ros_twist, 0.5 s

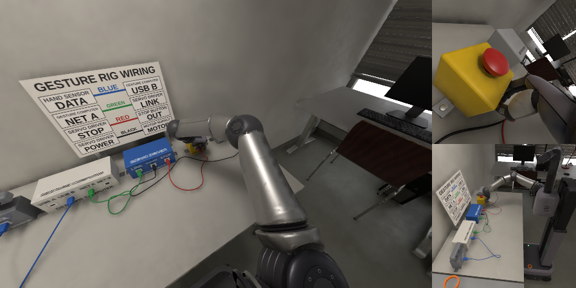R 598 -233 48, 5 0 -100, 2 -100 0, 7, tips 12 30 103, 21 50 105, 6 50 105, -8 37 47. Base. Camera 123 -44 559, 62 -37 -69, -51 -86 0

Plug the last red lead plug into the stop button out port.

twist: {linear: {x: 0.001, y: -0.001, z: 0.001}, angular: {x: 0.00, y: 0.00, z: 0.00}}
gripper: {position: 0.027}
thumb: {thumb_x: -0.001, thumb_y: -0.041, thumb_z: 0.008}
index: {index_x: 0.001, index_y: 0.032, index_z: 0.004}
middle: {middle_x: 0.003, middle_y: 0.034, middle_z: 0.005}
ring: {ring_x: 0.000, ring_y: -0.004, ring_z: 0.006}
cmd_vel: {linear: {x: -0.001, y: 0.000}, angular: {z: -0.001}}
